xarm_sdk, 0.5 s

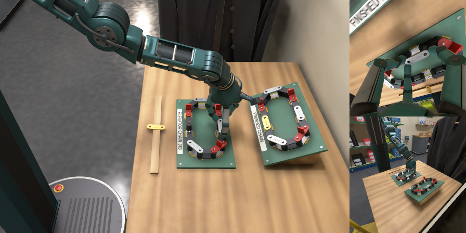R 638 0 57, 0 2 -100, -89 -46 -1, 43, tips 0 -13 152, 51 30 152, -14 8 153. Base. Camera 453 -681 752, 4 71 -70, 100 -5 1
arm.set_servo_cartesian([637.5, -0.2, 57.1, -179.6, 0.8, -62.7])
arm.set_gripper_position(246)
arm.move_thumb(0.0, -13.5, 152.2)
arm.move_index(51.4, 29.7, 152.4)
arm.move_middle(-14.0, 8.1, 153.2)
base.move(0.0, 0.0, 0.0)

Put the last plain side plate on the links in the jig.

arm.set_servo_cartesian([637.7, -0.2, 55.0, -179.6, 0.8, -62.2])
arm.set_gripper_position(162)
arm.move_thumb(0.0, -10.8, 151.0)
arm.move_index(47.8, 26.9, 152.5)
arm.move_middle(-11.3, 6.3, 152.4)
